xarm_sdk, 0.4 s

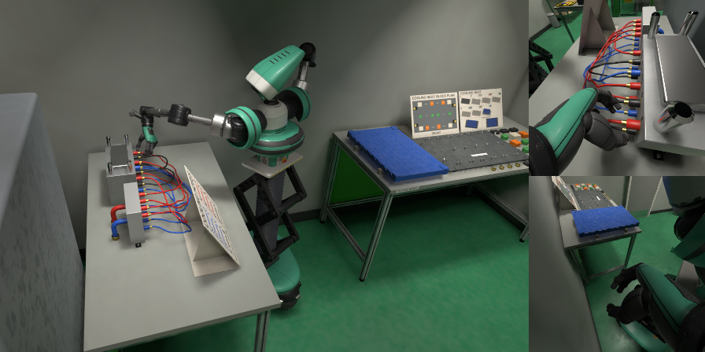R 251 -291 1140, 26 -42 -87, -94 -30 -13, 29, tips 15 25 124, 24 69 125, 6 68 125, -10 40 66, -21 39 59. L 528 423 979, 15 47 -87, 99 -5 15, 48, tips 15 -15 125, 24 -78 125, 6 -78 126, -10 -40 66, -22 -39 58. Base. Camera -1077 1412 2093, 51 -65 -56, -76 -65 8
right.set_servo_cartesian([250.6, -291.1, 1140.2, -171.2, -28.2, -76.6])
right.set_gripper_position(253)
right.move_thumb(14.7, 24.8, 124.1)
right.move_index(24.2, 68.7, 125.5)
right.move_middle(6.5, 68.2, 125.0)
right.move_ring(-9.8, 40.5, 66.0)
right.move_little(-21.5, 39.4, 59.3)
left.set_servo_cartesian([528.2, 423.0, 978.7, 170.5, -28.0, 91.8])
left.set_gripper_position(421)
left.move_thumb(14.9, -15.4, 124.5)
left.move_index(23.6, -77.7, 124.9)
left.move_middle(6.3, -78.1, 125.6)
left.move_ring(-9.8, -40.3, 66.1)
left.move_little(-21.5, -39.1, 58.4)
base.move(0.0, 0.0, 0.0)

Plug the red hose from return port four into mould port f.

right.set_servo_cartesian([250.4, -291.3, 1140.1, -171.2, -28.2, -76.6])
right.set_gripper_position(252)
right.move_thumb(14.7, 24.9, 124.1)
right.move_index(24.0, 69.3, 125.4)
right.move_middle(6.5, 68.6, 124.9)
right.move_ring(-9.8, 40.5, 65.8)
right.move_little(-21.3, 39.2, 59.2)
left.set_servo_cartesian([518.0, 416.0, 999.8, 170.8, -27.6, 91.6])
left.set_gripper_position(419)
left.move_thumb(14.8, -15.6, 124.5)
left.move_index(23.9, -78.3, 124.8)
left.move_middle(6.5, -78.0, 125.7)
left.move_ring(-9.8, -39.8, 66.0)
left.move_little(-21.4, -39.1, 59.2)
base.move(-0.1, -0.1, 0.0)
